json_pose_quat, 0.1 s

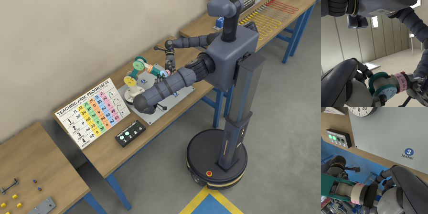R 382 143 1095, -81 56 16, 0 27 -96, 31, tips 15 13 125, 18 76 125, 6 44 65, -10 41 58, -21 40 53. L 362 236 1120, 70 -70 17, 51 32 -80, 22, tips 22 -22 124, 14 -74 125, 6 -45 62, -10 -43 56, -22 -42 51. Base. Camera -571 951 2232, 52 -38 -77, -67 -74 -9
{"right": {"position": [0.382, 0.143, 1.095], "rotation": [0.707, -0.538, -0.364, 0.278], "gripper": 0.031, "thumb": [0.015, 0.013, 0.125], "index": [0.018, 0.076, 0.125], "middle": [0.006, 0.044, 0.065], "ring": [-0.010, 0.041, 0.058], "little": [-0.021, 0.040, 0.053]}, "left": {"position": [0.362, 0.236, 1.120], "rotation": [0.496, -0.052, 0.642, -0.582], "gripper": 0.022, "thumb": [0.022, -0.022, 0.124], "index": [0.014, -0.074, 0.125], "middle": [0.006, -0.045, 0.062], "ring": [-0.010, -0.043, 0.056], "little": [-0.022, -0.042, 0.051]}, "base": [0.000, 0.000, 0.000]}

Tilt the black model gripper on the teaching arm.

{"right": {"position": [0.382, 0.144, 1.096], "rotation": [0.729, -0.499, -0.302, 0.357], "gripper": 0.017, "thumb": [0.018, 0.050, 0.115], "index": [0.020, 0.042, 0.114], "middle": [0.006, 0.045, 0.063], "ring": [-0.010, 0.041, 0.057], "little": [-0.021, 0.041, 0.051]}, "left": {"position": [0.363, 0.236, 1.121], "rotation": [0.498, -0.053, 0.640, -0.583], "gripper": 0.007, "thumb": [0.020, -0.054, 0.113], "index": [0.020, -0.039, 0.113], "ring": [-0.010, -0.042, 0.056], "little": [-0.022, -0.042, 0.050]}}
